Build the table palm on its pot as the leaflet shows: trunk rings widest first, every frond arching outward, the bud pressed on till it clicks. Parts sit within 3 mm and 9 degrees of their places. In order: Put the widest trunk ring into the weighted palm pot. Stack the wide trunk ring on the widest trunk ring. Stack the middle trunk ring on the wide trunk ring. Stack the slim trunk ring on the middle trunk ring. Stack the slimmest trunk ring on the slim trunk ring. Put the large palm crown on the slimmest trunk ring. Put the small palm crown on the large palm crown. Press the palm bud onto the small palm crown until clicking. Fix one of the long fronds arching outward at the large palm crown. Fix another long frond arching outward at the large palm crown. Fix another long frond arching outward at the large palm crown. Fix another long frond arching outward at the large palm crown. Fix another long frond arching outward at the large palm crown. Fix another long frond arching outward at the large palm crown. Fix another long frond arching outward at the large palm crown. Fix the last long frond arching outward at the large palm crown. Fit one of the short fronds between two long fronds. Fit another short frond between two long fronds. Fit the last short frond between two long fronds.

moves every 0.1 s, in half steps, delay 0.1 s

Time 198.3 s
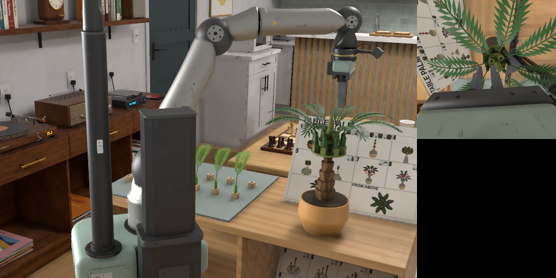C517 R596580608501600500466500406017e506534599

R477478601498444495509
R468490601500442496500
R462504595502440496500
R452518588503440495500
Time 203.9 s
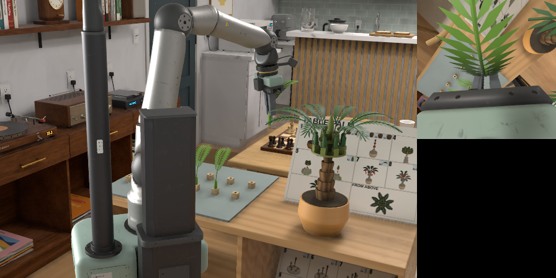C517 R555598654514599505531500405011e479525593

R550438475498536499500
R549440470498536499500
R548442467500538500500
R546442461500538500500
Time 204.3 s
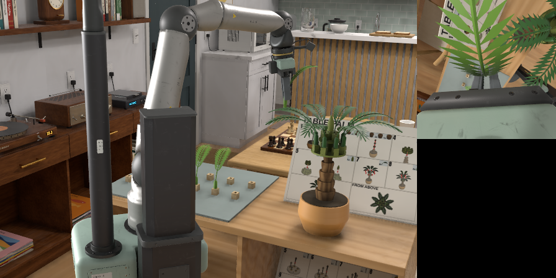C517 R566585648515599500503500400011e482526596

R545444459500538500500
R546446454500538500500
R547448448498538499500
R545450443498538499500
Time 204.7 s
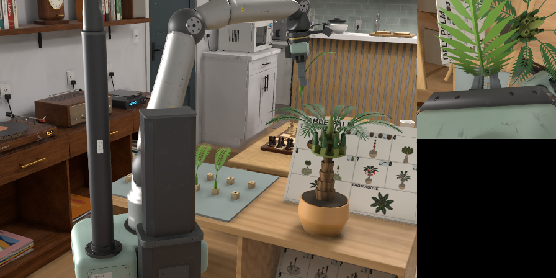C517 R576572638514599496473500404011e488528600

R544454435500536500500
R541460425500536500500
R540468415500538500500
R536486408498538499500
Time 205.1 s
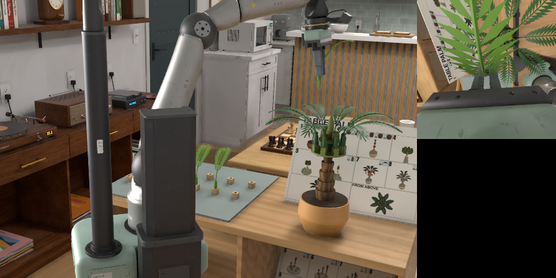C517 R586562623512599492447500415011e495531602

R531508401498536499500
R521538407498532499500
R513568423500528500500
R507584445501522498500
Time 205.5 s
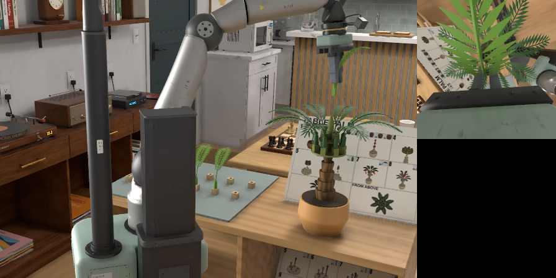C517 R592567602510599488426499432011e499531598

R504590463499514497500
R500578479498506499500
R500558491
R499534497
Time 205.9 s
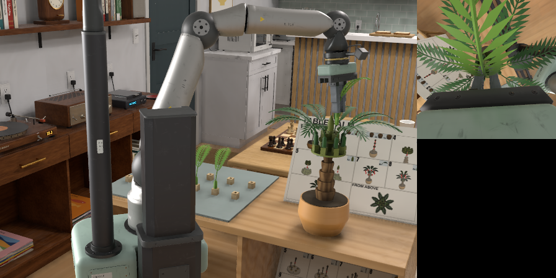C517 R592585595509599487421499439011e497530597

hold
hold
R500500500
hold
R501502498502504501500
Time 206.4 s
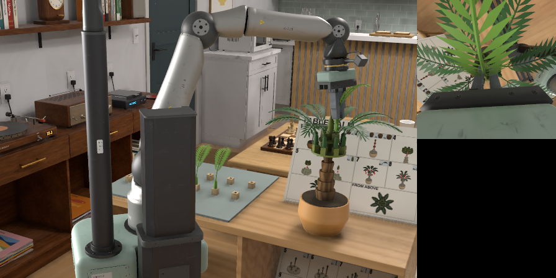C517 R592588595509599487421500439011e496530597

R502506496502506501500
R502510496502504501500
R498512499
R499510502
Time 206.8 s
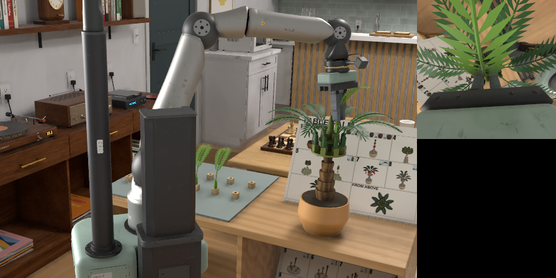C517 R593589594508599488419500442011e497530597

R500510500
R500510500
R500510500
R500510500
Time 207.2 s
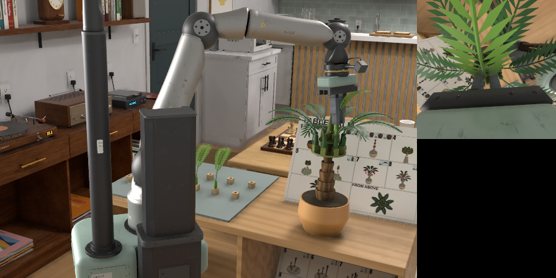C517 R592592594508599488419500442011e497530597

R500510500
R500510500
R500510500
R502508501
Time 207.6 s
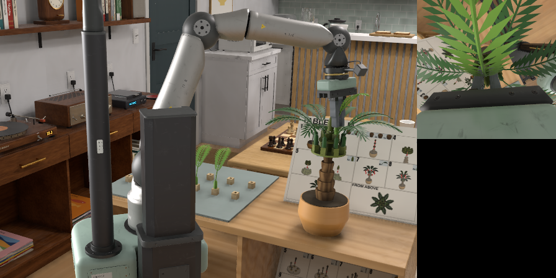C517 R592594594508599488419500442011e497530597

hold
hold
R498500499
hold
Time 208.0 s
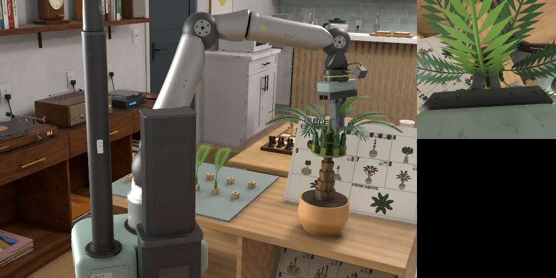C517 R593595594508599488419500442011e498531598

R500500500500502500515
R500500500500502500506
hold
hold
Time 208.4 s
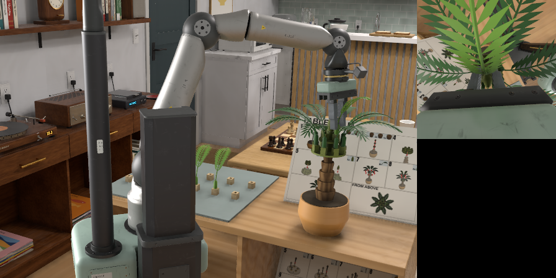C517 R593595594508599488418500442017e497531598

R500490500
R500472500
R499462502
R494466506
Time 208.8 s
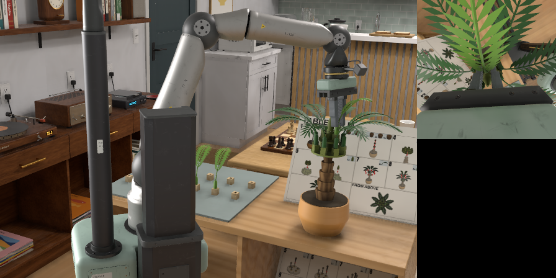C517 R592592594508599488418500442017e497530597

R486470517500498500500
R474466531
R462464552500490500500
R455466574500480500500
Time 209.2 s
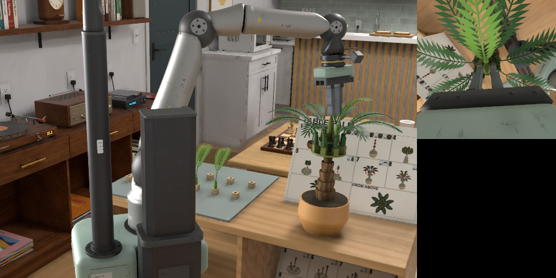C517 R589585598508599488419500441017e494529596

R450472587499470502500
R452486592499464502500
R455502594500460500500
R454516593500458500500
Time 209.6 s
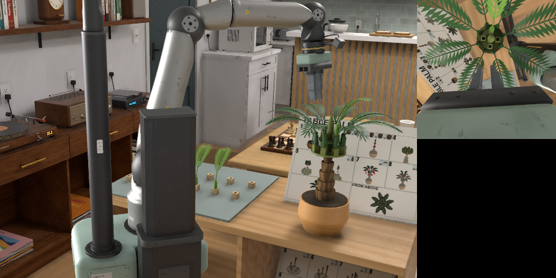C517 R579579616510599490433500426017e487527595

R451528589500454500509
R449538586502450501500
R446548578502448501500
R444556570500448500500
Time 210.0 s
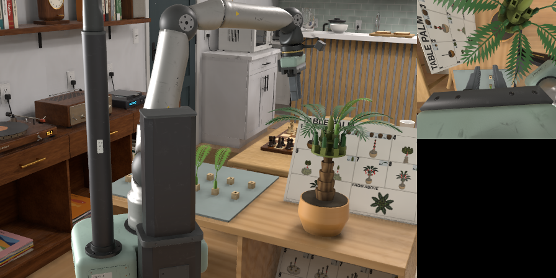C517 R568585637513599494463500407026e482526594

R440562560500446500500
R435566551502444501500
R433570543502444501500
R431572535500444500500
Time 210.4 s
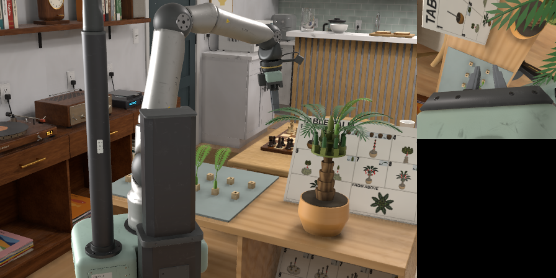C517 R555598650514599500505500400026e478525592

R428572527500446500500
R428574520500448500500
R426574514500448500500
R424574509501450503500
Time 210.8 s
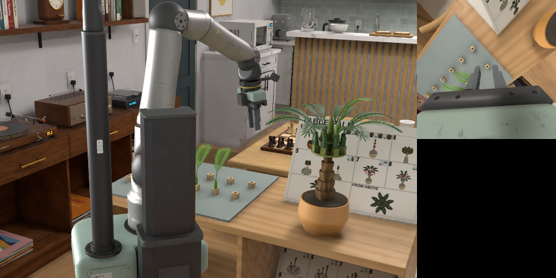C517 R539615657513599506545499411026e476524590

R426576505501454503500
R428578502500458500500
R430580498500460500500
R435584498500464500500
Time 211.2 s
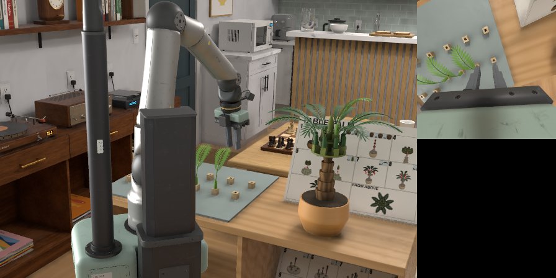C517 R523632658510599510574500433026e474524590

R448582503500472500500
R465576510500480500500
R483564511500488500500
R495548509
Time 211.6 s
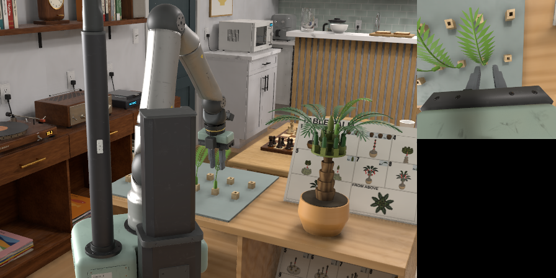C517 R511650659508599512587499451026e474526599

R499528506
R501512503
hold
hold
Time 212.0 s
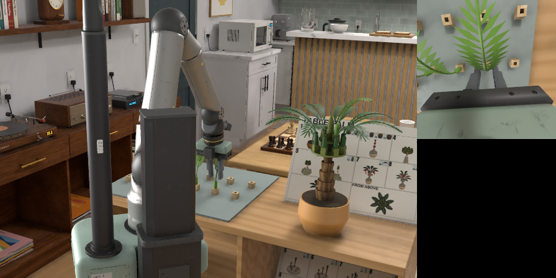C517 R511657661507599512588499453026e476529606

hold
R500510500
R500522500502498501500
R500524500
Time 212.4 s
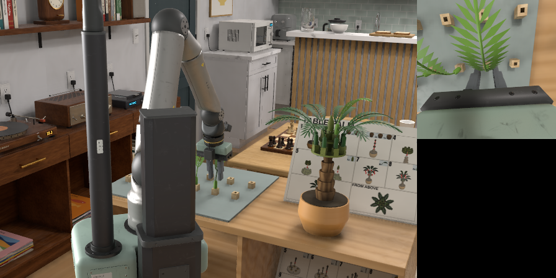C517 R511659660507599512588500453026e476529606

R501518498
R500512500
R500506500499500502500
hold
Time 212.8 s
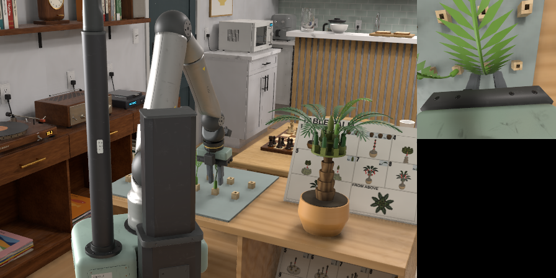C517 R511662660507599513588500453026e478530609

hold
hold
R500500500500500500474
hold
hold
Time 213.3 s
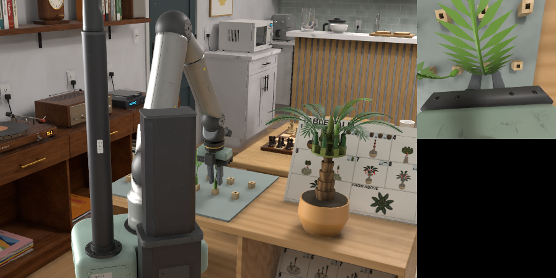C517 R511662660506599512588501453011e478530609

hold
R500488500
R502468501
R504450502
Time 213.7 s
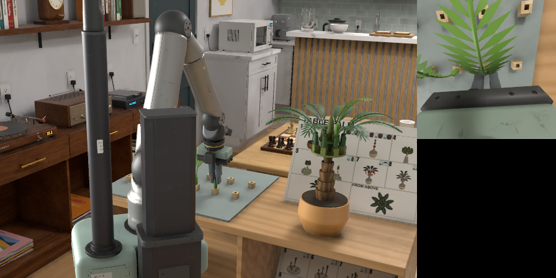C517 R511661660506599512588501453011e478530609

R509440505500498500500
R525432504500490500500
R545424504500478500500
R559422500500470500500
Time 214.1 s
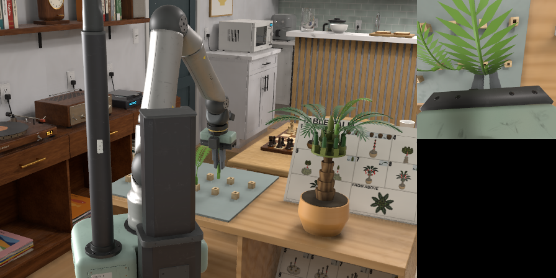C517 R515646661505599513591501459011e476526599

R560428499500466500500
R557434497501464498500
R553438495501464498500
R548442492500464500500
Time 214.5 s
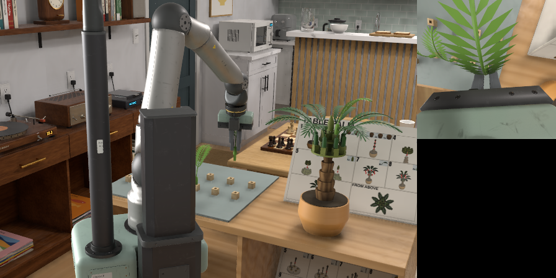C517 R528630661502599514599500484011e478525593

R547444489500462500500
R545446488500462500500
R544444486500464500500
R545444484500464500500
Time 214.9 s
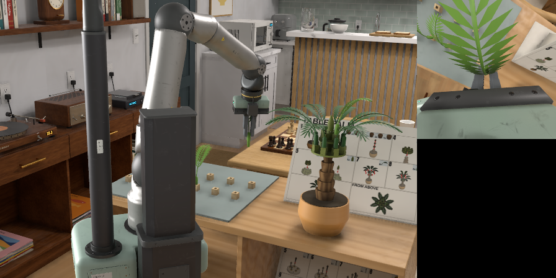C517 R538618658498599515599501513011e480525591

R543442480502464501500
R545440477502464501500
R548436471500462500500
R550432463500464500500
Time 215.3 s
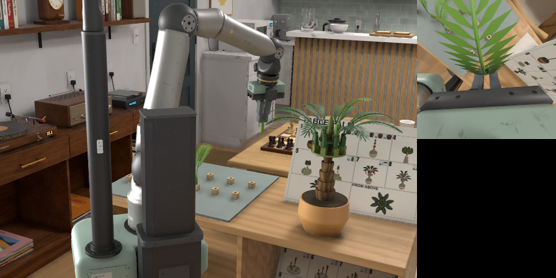C517 R548604653493599514592501540011e482525590

R552426455500468500500
R551426448500476500500
R550428443
R547434435
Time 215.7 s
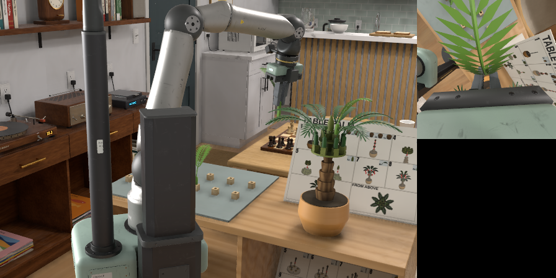C517 R559588643490599513581501559011e486526590

R547440426
R547454418
R546470411
R549492411
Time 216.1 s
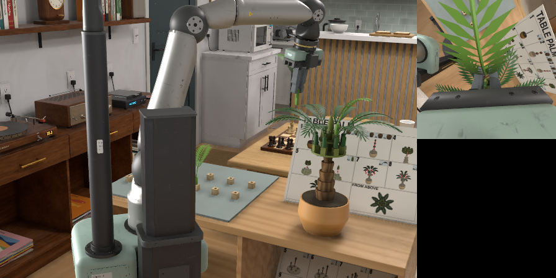C517 R570576626490599513581500558011e490526588

R553518415
R553538429
R549548445
R537546466
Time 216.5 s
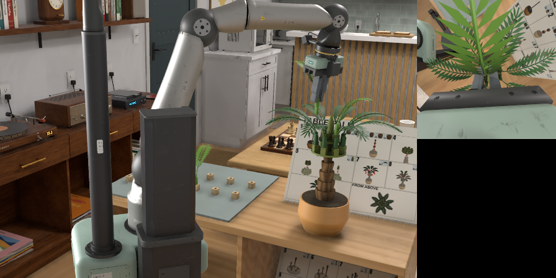C517 R581581608490599513581501558011e496528587

R520538484
R508524493
R504510497
hold
